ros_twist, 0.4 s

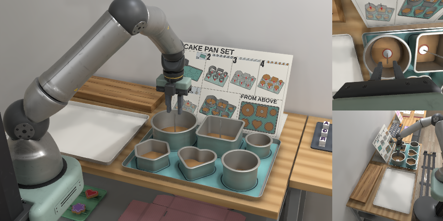R 509 -233 962, 0 0 -100, 0 -100 0, 30. Base. Camera -776 -733 1736, 81 33 -49, 36 -93 -3

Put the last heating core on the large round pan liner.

twist: {linear: {x: -0.030, y: -0.034, z: 0.128}, angular: {x: 0.00, y: 0.01, z: 0.00}}
gripper: {position: 0.053}
cmd_vel: {linear: {x: 0.000, y: 0.000}, angular: {z: 0.000}}
